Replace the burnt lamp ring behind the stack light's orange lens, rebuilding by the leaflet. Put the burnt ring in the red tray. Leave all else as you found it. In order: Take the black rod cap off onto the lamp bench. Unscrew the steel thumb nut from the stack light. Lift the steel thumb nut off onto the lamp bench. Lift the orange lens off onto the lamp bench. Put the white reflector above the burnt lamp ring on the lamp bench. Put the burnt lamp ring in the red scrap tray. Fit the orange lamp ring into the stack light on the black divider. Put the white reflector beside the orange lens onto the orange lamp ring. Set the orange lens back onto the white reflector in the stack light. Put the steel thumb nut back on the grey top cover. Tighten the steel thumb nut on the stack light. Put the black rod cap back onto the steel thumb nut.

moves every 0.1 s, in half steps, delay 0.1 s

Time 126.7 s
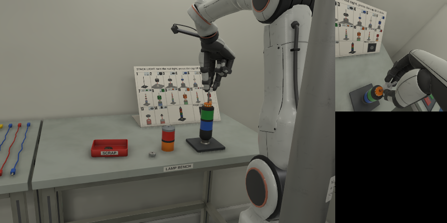C517 R544554527500600499554501584018t522547676i533587678m509586678r485561580l469560572e557483397

R500538498
R500524498
R500514500i499493498m500497499
R502506500
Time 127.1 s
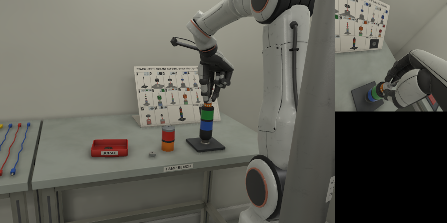C517 R543564527500600499554501584018t522548676i534587678m509586677r485561580l469560572e557483398

hold
R500502498
hold
R500498500
hold
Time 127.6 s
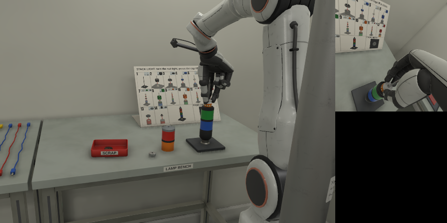C517 R543564527500600500554500584017t522548676i534587678m509586677r485561580l469560572e557483398

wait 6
Rt503510497
Rt501505499i499497499m500499500
Rt500499500i500501500m500501500
Rr501500500l499500500
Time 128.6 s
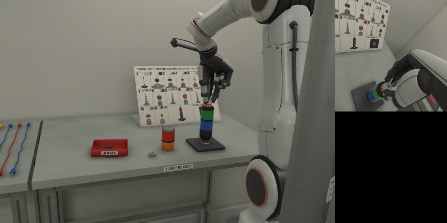C517 R543564527500600499554500584018t522547676i534587678m509586678r485561580l469560572e557483398

Rt500499500i500502500m500502500
Rt500498500i500502500m500502500
Rt500497500i500503500m500504500
Rt500494500i500504500m500506500r499497504l502498504
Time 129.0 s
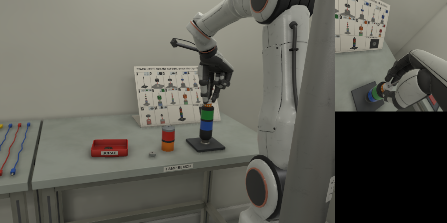C517 R543564527500600500554500584023t521545676i534589678m509589678r486561580l467560572e557483398

Ri500504500r499497509l502497507
Rr499500507l501498505
Rr500500503l501497505
R502488498r500500503l501498504
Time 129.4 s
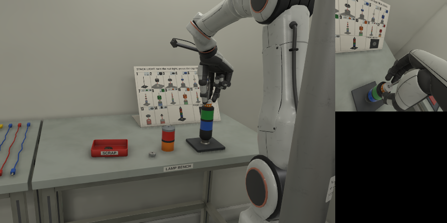C517 R543564527500600500554500584033t521539676i534594678m509594678r485559587l469557579e557483398

R502472496l501499504
R500444496r500500503
R500414498t500498500i500502500m500501500r500500503l501500502
R500394498t500493500i500507500m500507500
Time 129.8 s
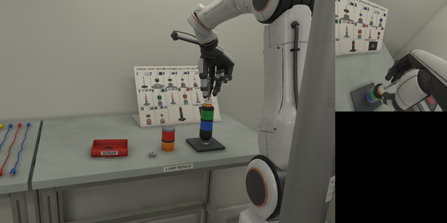C517 R543558527500600500554500584034t521539676i534594678m509594678r486558591l470555583e557483397

R500388498t500487500i500512500m500512500r500499502
R484406493t500488500i500511500m500512500
R463434486m500507500
R437478479
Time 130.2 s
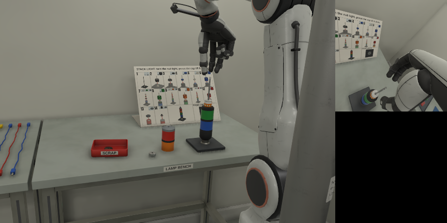C517 R541534526500600500554500584059t521526676i534607678m509607678r486557593l470555584e557483396

R419520474
R413552472
R415568472
R423580474
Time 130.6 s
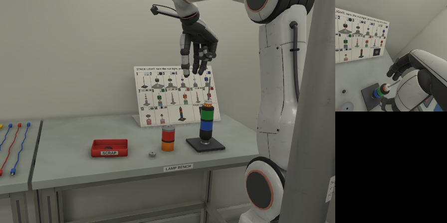C517 R524540520501600500554500584062t521525676i534608678m509608678r486557594l470555584e554483396

R433588479
R449596484
R461602486
R470604489
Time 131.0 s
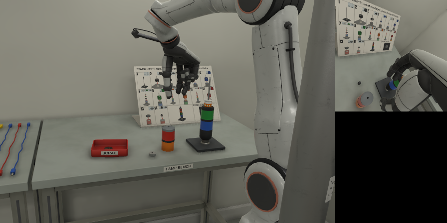C517 R510560516501600500554500584062t521525676i534608678m509608678r486557594l470555584e551484398

R482602493
R490586496
R498562496
R502532498
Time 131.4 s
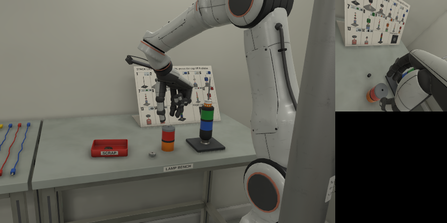C517 R506581515501600499554500584062t521525676i534608678m509608678r486557594l470555584e547485401

R502510500
hold
R502498498
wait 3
R502496498
hold
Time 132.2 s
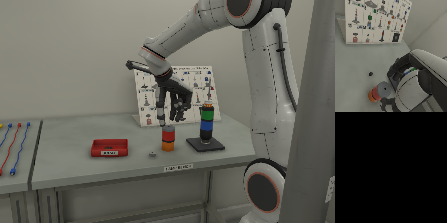C517 R506583515500600500554500584062t521525676i534608678m509608678r486557594l470555584e547486402

hold
R502502500
R502512500
R502528498
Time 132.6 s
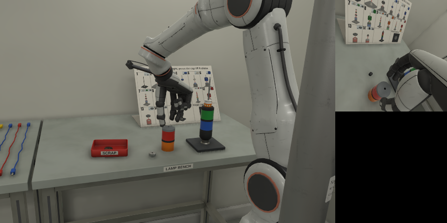C517 R506583515500600500554500584062t521525676i534608678m509608678r486557594l470555584e547486402

R500552498
R500570500
R502572500
R502560500
